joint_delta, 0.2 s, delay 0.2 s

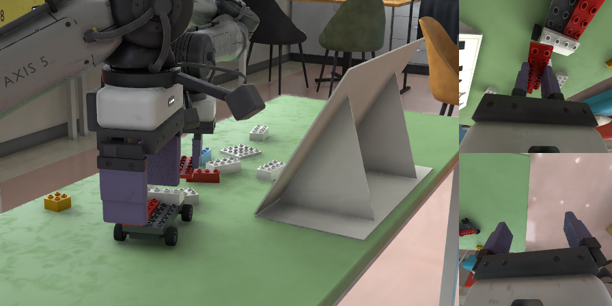R joints 27 61 -18 123 74 -114 41, 401 -382 921, 0 0 -100, 0 -100 0, 94. L joints 60 39 -91 134 60 -92 13, 309 116 794, 0 0 -100, -99 -14 0, 25. Torso joints 269. Base. Camera 602 -986 1151, -19 94 -29, 98 20 2

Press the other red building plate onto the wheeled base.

R499500500501501501501500 L499341495423505469513490 B500500500
